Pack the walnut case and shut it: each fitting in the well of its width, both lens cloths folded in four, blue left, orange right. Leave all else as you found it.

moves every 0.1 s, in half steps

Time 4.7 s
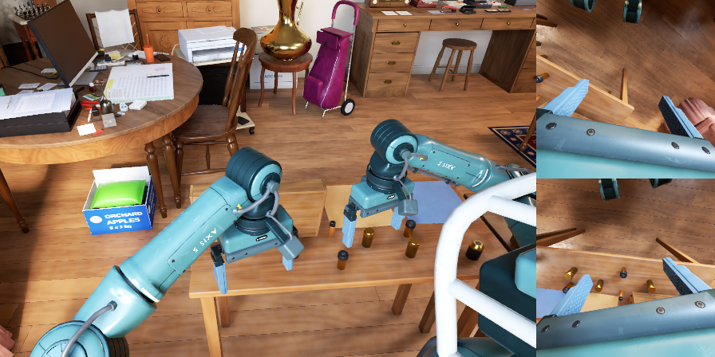C536 R555636384500600500409500458110e622614394 L497631353500600500409500458110e450606302

hold
R500496500 L500494500
R500482500e500482500 L500482500e500482500
R500464500e500464500 L500466500e500464500
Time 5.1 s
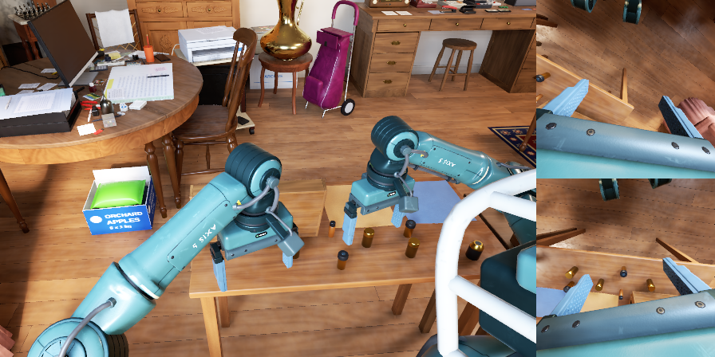C536 R555633384500600500409500458110e622613394 L497628353500600500409500458110e450604302

R500452500e500452500 L500452500e500454500
R500446500e498452499 L500446500e502452501
R500450500e498454499 L500450500e502454501
R500458500e500458500 L500458500e500458500
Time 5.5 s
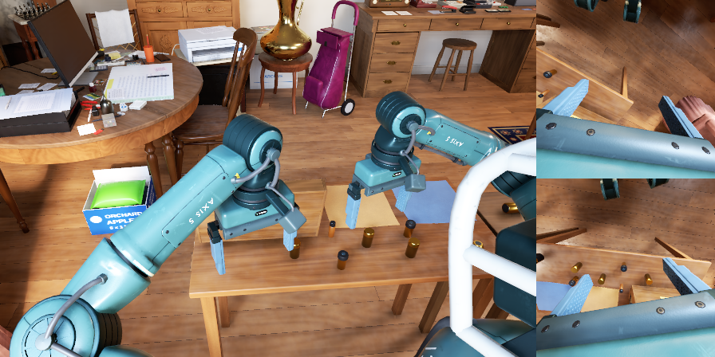C536 R555624384500600500409500458110e621603394 L497618353500600500409500458110e450594303

R500460500e500458500 L500460500e500460500
R500466500e502464501 L500466500e498462499
R500482500e502476501 L500482500e496474498
L500496500
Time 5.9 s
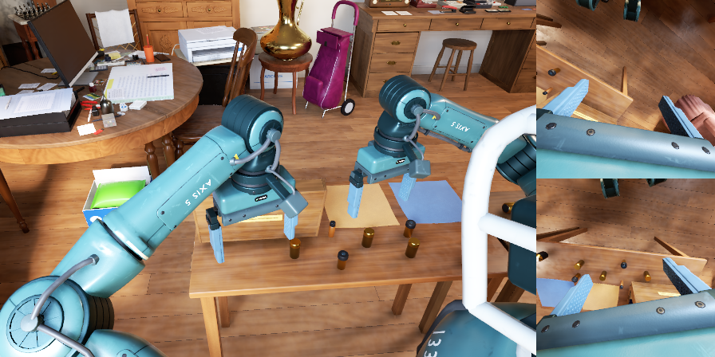C536 R555617384500600500409500458110e622595394 L497612353500600500409500458110e450587302

R500502500
hold
hold
R505514515500502500496e515498500 L508514518504502502496e506490502
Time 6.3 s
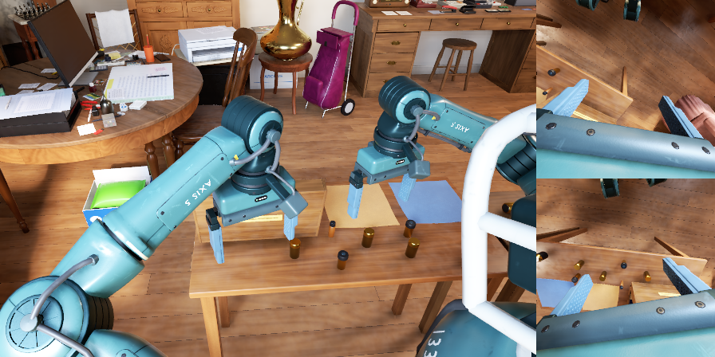C536 R555617384500600500409500458110e622595394 L497612353500600500409500458110e450587302

R510534534500506500488e531496498 L515534541508506501489e510480506
R517556553500512500500e547492496 L523554564510510502500e516478518
R521570563500514500490e551492493 L528568579514512504493e520494534
R525576569500514500500e547510496 L527576587516512504500
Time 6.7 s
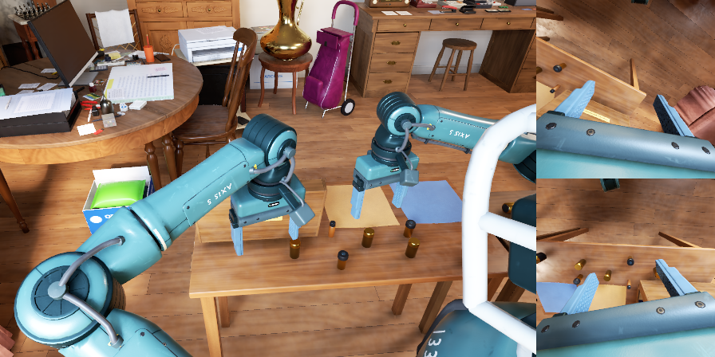C536 R559630396500600500406500466090e630594393 L502624367498600508407501464093e453583306

R525578571500514500492 L527580587516512504493
R523578570500516500500 L527580587516512504500
R524580568502516501491 L529580586518514503493
R525580569502514501500 L529578586518514503500
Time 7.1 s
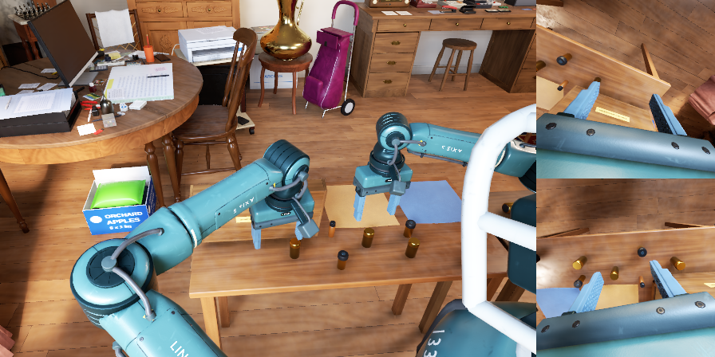C536 R564647410500600500403500476073e636601393 L508641385496598520404502474079e459591318

R525580569500514500492 L530576584516512504493
R525582569500514500500 L530574584516512504500
R525582569502514501492 L529574586518514503493
R521576563502514501500 L530574584518514503500
